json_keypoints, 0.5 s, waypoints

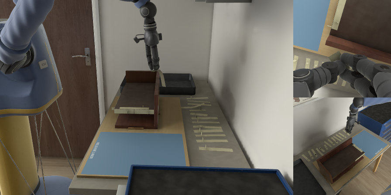R 765 -148 337, 11 7 -99, -26 97 4, 0, tips 0 -5 175, 15 6 177, -15 5 177. Base. Camera 815 -1462 649, -6 94 -34, 100 7 0
{"arm": {"points": [751.3, -156.8, 455.8, 767.6, -158.1, 336.5, 762.4, -138.8, 337.2], "thumb": [0.0, -5.4, 175.1], "index": [15.2, 5.6, 176.7], "middle": [-15.2, 5.2, 177.3]}, "base": [0.0, 0.0, 0.000]}

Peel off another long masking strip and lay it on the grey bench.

{"arm": {"points": [835.9, -244.5, 426.2, 858.5, -242.4, 307.9, 859.3, -222.5, 310.1], "thumb": [0.0, -0.7, 172.7], "index": [15.2, 2.1, 175.0], "middle": [-15.2, -1.2, 174.4]}}
